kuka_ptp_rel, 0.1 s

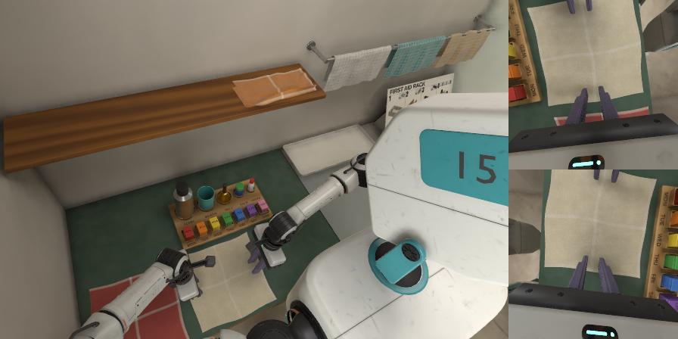R joints 69 9 -106 101 -118 65 14, 320 73 784, 2 21 -98, 100 -9 0, 26. L joints 77 68 -113 116 -103 52 -46, 337 270 786, -2 -20 -98, -100 9 0, 27. Torso joints 406. Base. Camera 39 354 1792, 50 -37 -79, -47 -88 12

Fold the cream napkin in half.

R: PTP_REL {A1 -0.38, A2 -0.11, A3 -0.23, A4 -0.43, A5 -0.33, A6 -0.29, A7 -0.10}
L: PTP_REL {A1 -0.41, A2 -0.28, A3 -0.07, A4 -0.44, A5 -0.20, A6 -0.42, A7 -0.04}
